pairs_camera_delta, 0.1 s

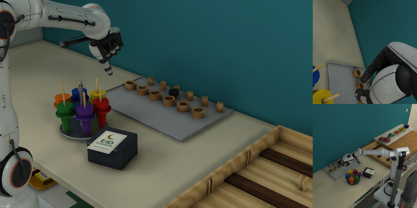R -171 -132 1591, 23 73 64, -18 -61 77, 6, tips 21 47 177, 22 86 178, 9 62 105, -14 57 94, -30 56 84. Base. Camera 779, 0 -90 -44

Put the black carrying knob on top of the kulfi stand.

position x=+30 y=+4 z=+18 rotation rx=+0.0 ry=+7.4 rz=+5.4 grip=+1 thumb thumb_x=+0 thumb_y=+0 thumb_z=+0 index index_x=+0 index_y=+0 index_z=+0 middle middle_x=+0 middle_y=+0 middle_z=+0 ring ring_x=+0 ring_y=+0 ring_z=+0 little little_x=+0 little_y=+0 little_z=+0 | base forward=+0 left=+0 turn_left=+0.0
